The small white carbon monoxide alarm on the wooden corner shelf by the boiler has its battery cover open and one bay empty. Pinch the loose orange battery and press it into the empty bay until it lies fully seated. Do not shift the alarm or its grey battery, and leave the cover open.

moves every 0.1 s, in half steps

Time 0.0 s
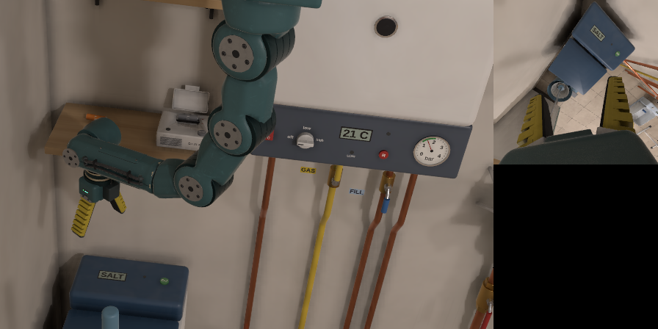C535 R450786584498600501562500578092e506713536

hold
R498492492500510500500
R494478483502528500495
R491462477504546501500
R489452478506562501496
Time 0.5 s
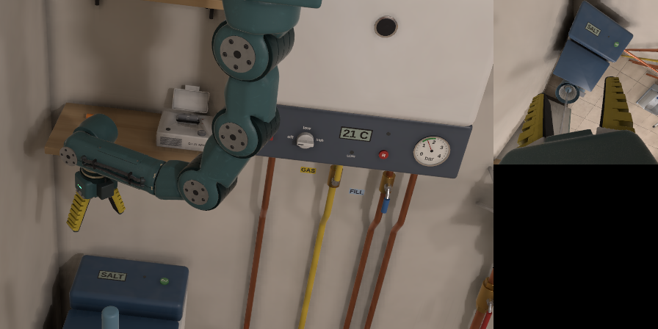C535 R448780581498600504580499560085e508713534

R488446484506570501500
R488442490507574503496
R491440496507576505500
R489440498508576506496
R488440503508576506500
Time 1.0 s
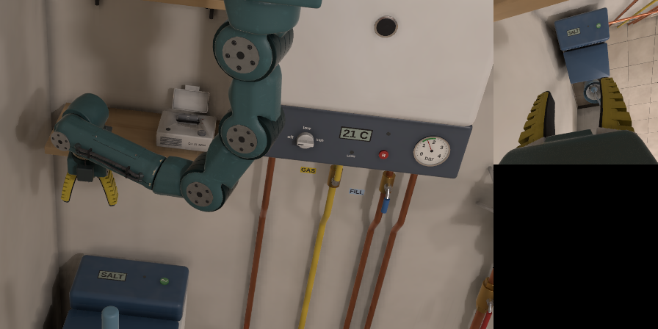C535 R445764579499599512600501493076e509713532

R490442502506576507496
R491444506506576509500
R492448510508574508496
R491452514508574510500
R492456518509574512495
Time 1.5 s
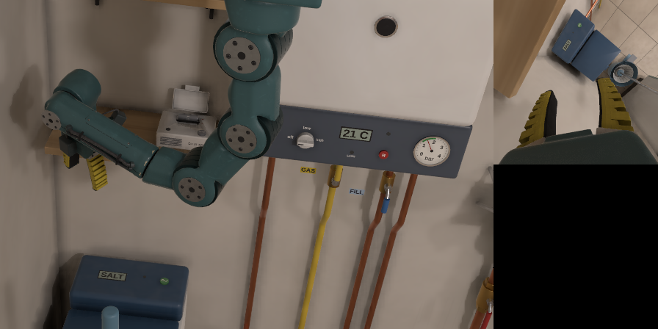C535 R443750581501598519570513430068e505711533

R493460522509574512500
R493464524507574515500
R494468528508574517500
R494472530510574516500
R493478532510574516500
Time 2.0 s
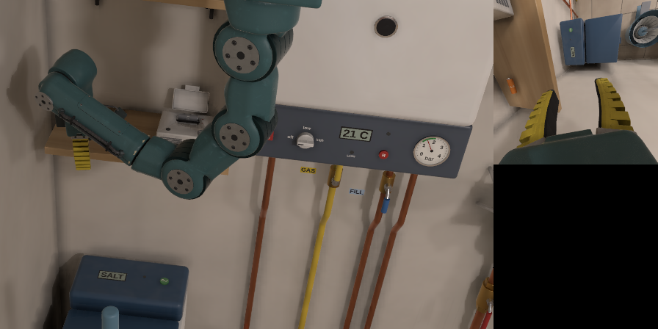C535 R441741589502597526506526404065e500709535

R494482536510574518500
R495486540511572520500
R495488542511572522500
R498492546511572522500
R497496550511572522500
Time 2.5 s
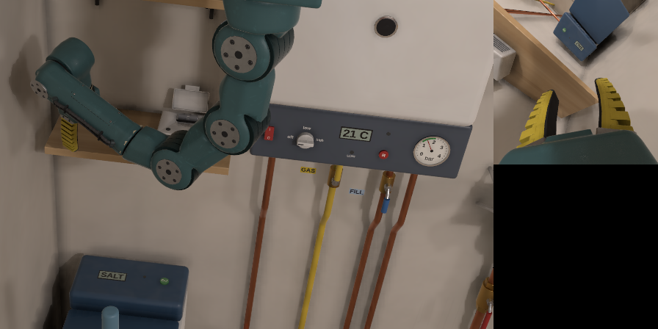C535 R440738600504594533439528426065e495707539

R496500556512572524500
R496502564512570526500
R499504568512570526500
R497504570512570528500
R497506579512566528500
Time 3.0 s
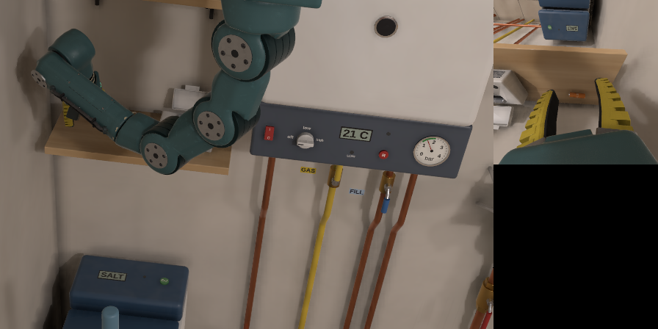C535 R439738619506592539402513484065e489704546

R497508589512560526500
R497506585511544520500
R497506570507524511500
R498504546503508505500
R499502523
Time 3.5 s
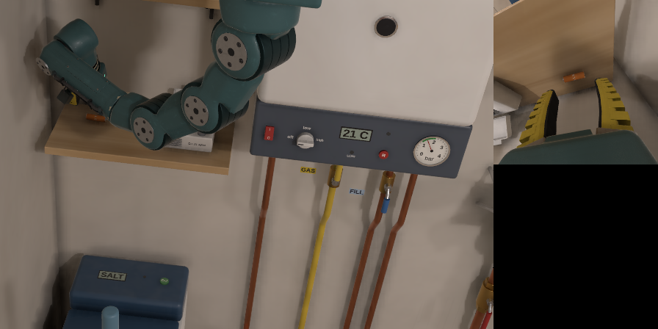C535 R438740637506590543401500513065e483698556

R499502506500500500500
R498500502
R498498502
hold
hold
R500502502
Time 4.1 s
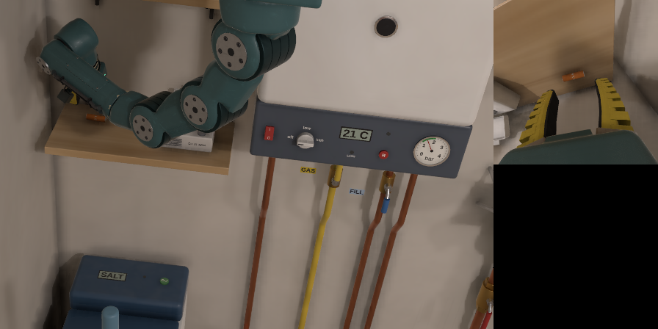C535 R438740638506590543401500513065e483698557

R504514507
R505528515
R508532517
R505528515
R502526510
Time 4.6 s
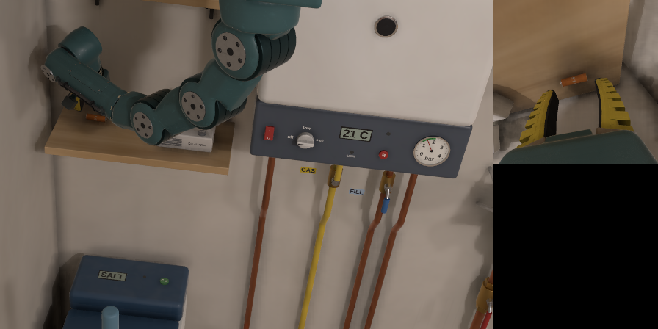C535 R440747641506590543401501514065e483697559

R501522506
R501514504
R500508502
hold
hold
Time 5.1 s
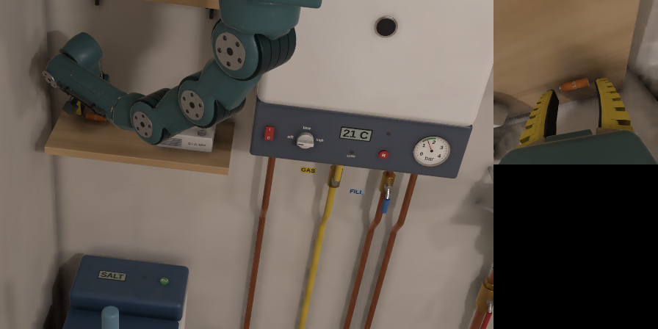C535 R440750642506590543401500513065e483697560

R500500500500500502477
hold
R500500500500500500500
R500500500
hold
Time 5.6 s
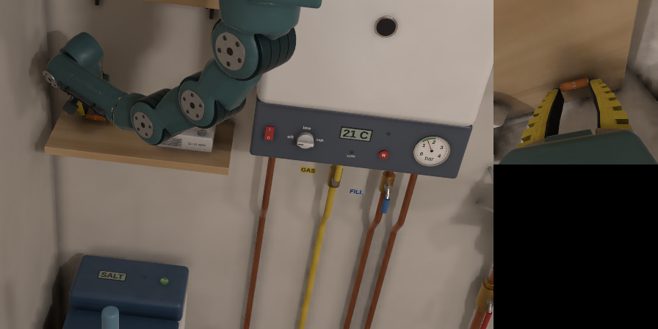C535 R440750642506590543401500513047e483697559

hold
R500502500500500500496
hold
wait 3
R502480500
R504460499
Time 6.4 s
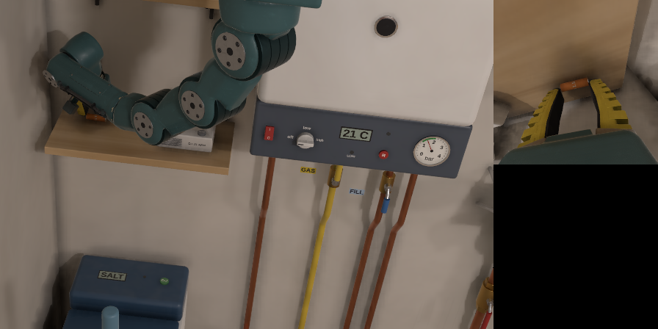C535 R440748642506590543401500513047e483697559

R514446499
R526444496
R528454496
R522468497
R512484499
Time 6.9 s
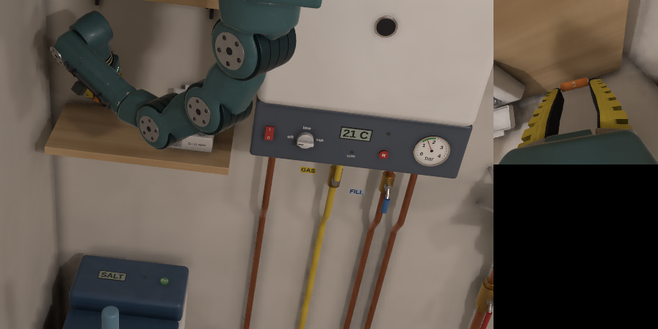C535 R445736641505590543401499513047e487699558

R504494499
hold
R500500500
R504500499
R520498496498498500500
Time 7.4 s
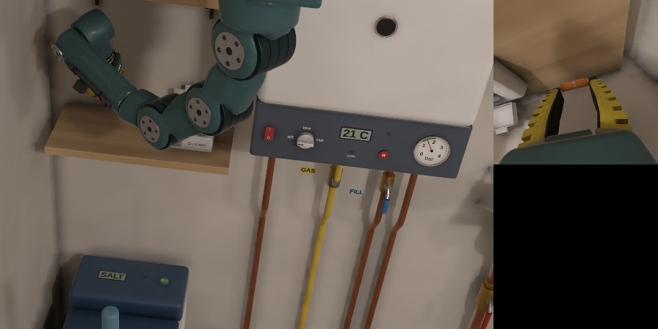C535 R446735641506590543401500513047e487699558

R539496489498496500500
R562496482498494498500
R575494479496494499500
R583494479494494499500
R590494480494492499500
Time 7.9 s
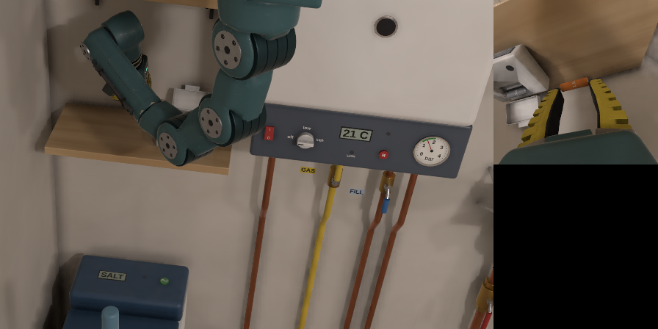C535 R463733636503591541400500508047e498705553

R593496483
R592498488
R588498492
R585502493
R569508495
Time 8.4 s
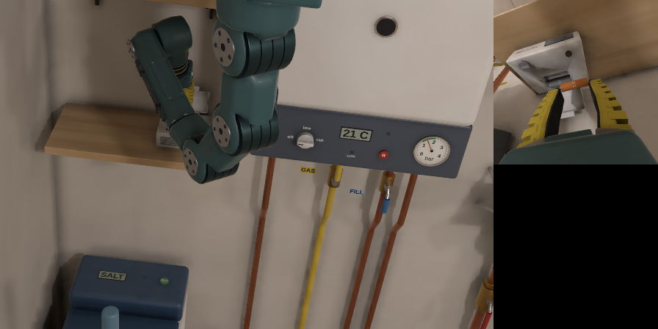C535 R487733633502592539400500505047e510709546

R549512497
R524510499
R506508501
R500506500
hold
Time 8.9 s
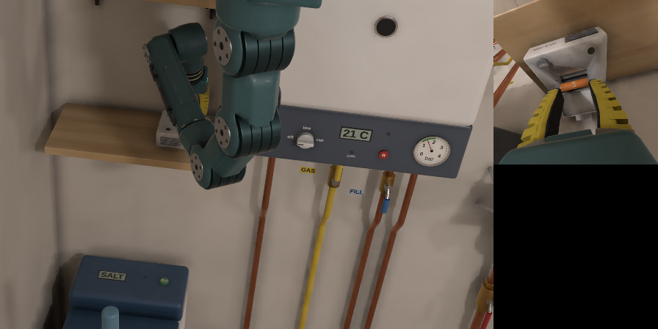C535 R494735633502592539400500506047e512710544

hold
Re500510500
hold
hold
hold
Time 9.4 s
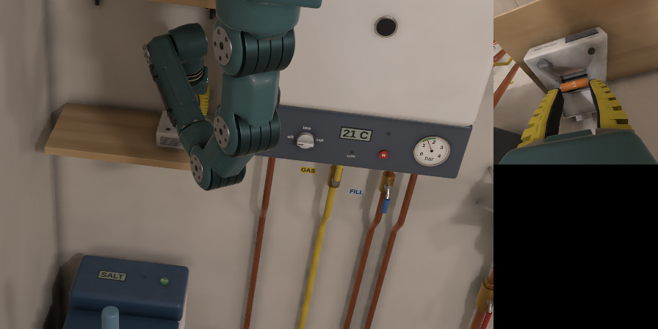C535 R494736633502592539400500506047e512710544

R500512502
R500522502
R500522500
R498518500
R500516500500498500500
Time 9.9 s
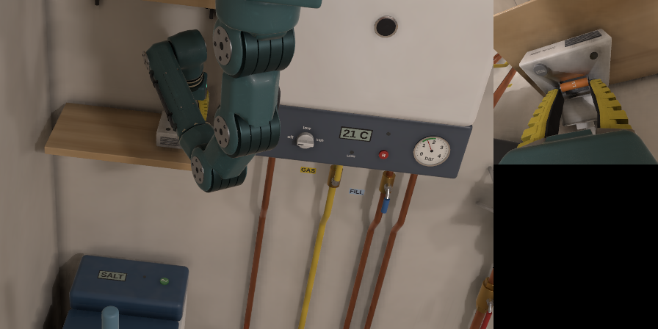C535 R494740633503592539400500506047e513711543

R500512500
R500508500
hold
hold
R500502500500500500514
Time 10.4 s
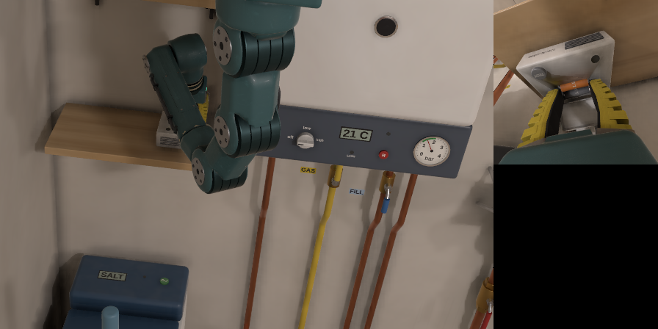C535 R494742633502592539400500505047e513711542

R500502500500500500509
hold
R500500500
R500498500500500500497
R500490500
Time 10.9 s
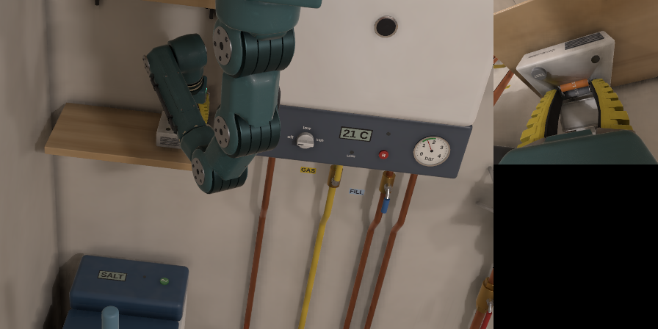C535 R494742633502592539400500505053e513711542

R500480500
R500482500
R500490502
hold
R500500500500500500504
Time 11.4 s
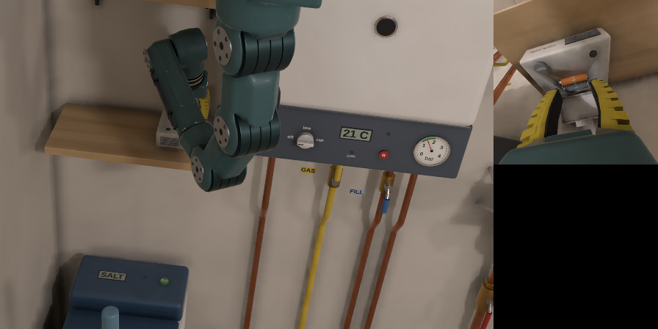C535 R494738633502592539400500505053e513711543

R500500498500500500461
hold
hold
hold
hold
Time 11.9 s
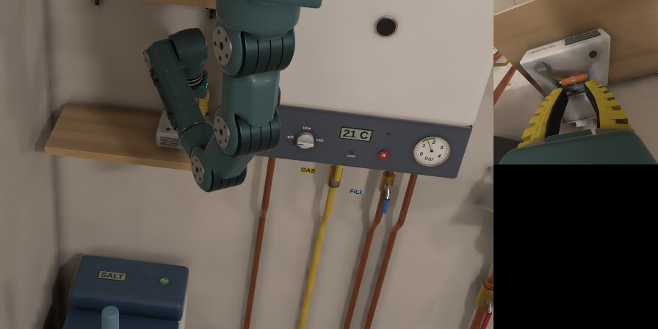C535 R494738633502592539400500505026e513711543

hold
R500502500
R500506500
R500512500
R500514500
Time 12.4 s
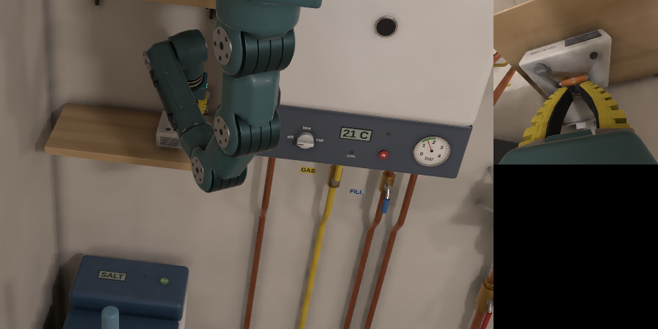C535 R494740633502592539400500505015e513711543

R500510500
R500506500
R500506500
hold
hold
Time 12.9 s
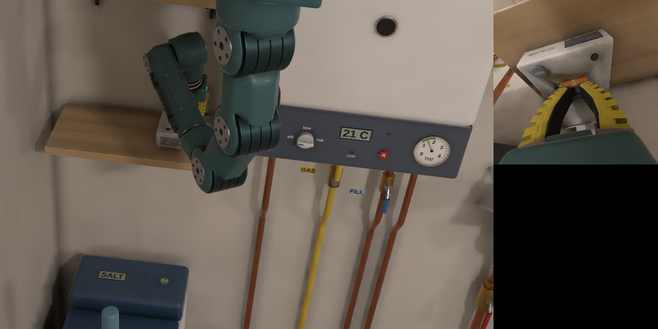C535 R494741633502592539400500505015e513711543

R501486494
R498464482500500500521
R497456458502500500500
R496466429504500499540
R495474415504500499531
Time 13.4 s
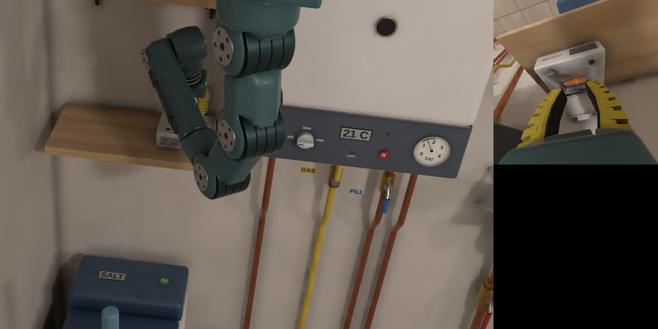C535 R493733624502591541400500505044e515711537

R495478413504500501532
R497484425
R499490441502500500507
R496492466
R498498482
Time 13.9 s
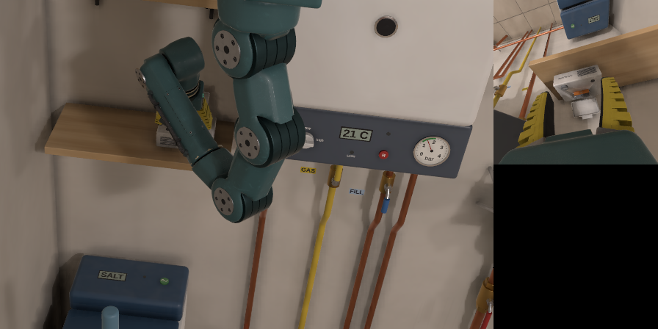C535 R493729606502590544400500505079e524712524

R499500494
R499500496
hold
R500500500500500500504
hold
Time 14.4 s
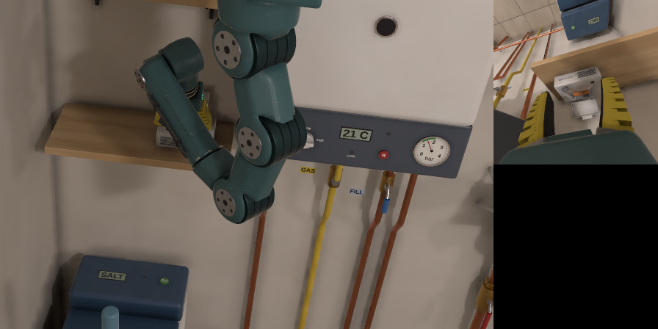C535 R492729605502590544400500505081e525712524

hold
R500500500500500500496
hold
hold
hold
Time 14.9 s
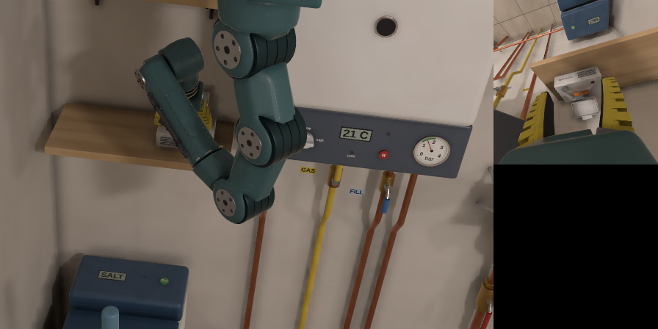C535 R492729605502590544400500505080e525712524

hold
hold
hold
hold
hold
